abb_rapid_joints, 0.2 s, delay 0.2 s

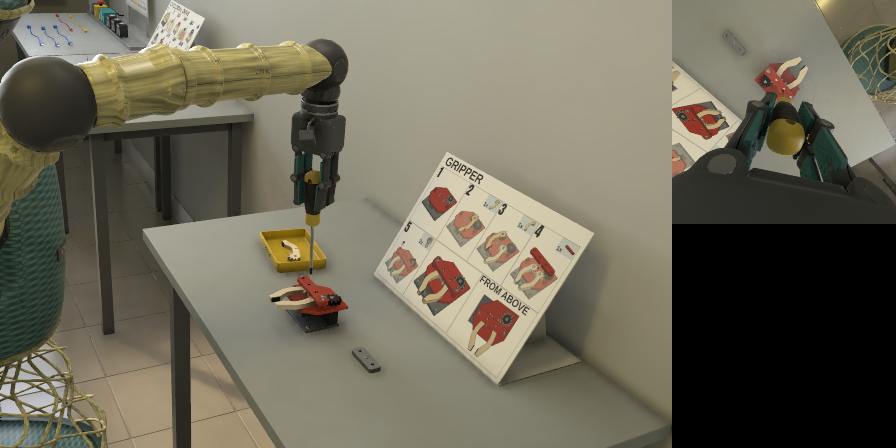R joints 144 36 53 98 -50 -86 -10, 699 -174 253, 0 0 -100, -83 55 0, 31. Torso joints 406. Base. Camera 626 -1440 769, 8 91 -41, 100 -6 7
MoveAbsJ [143.5,36.0,53.3,98.0,-49.6,-86.1,-9.9], vmax, fine, tool0;
g_MoveTo 30.6;
Set_torso [405.7];
Set_base [0.0,0.0,0.0];

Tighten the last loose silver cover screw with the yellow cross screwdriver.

MoveAbsJ [137.9,39.7,61.1,97.0,-54.6,-91.1,-53.4], vmax, fine, tool0;
g_MoveTo 0.0;
Set_base [-0.1,0.0,0.0];
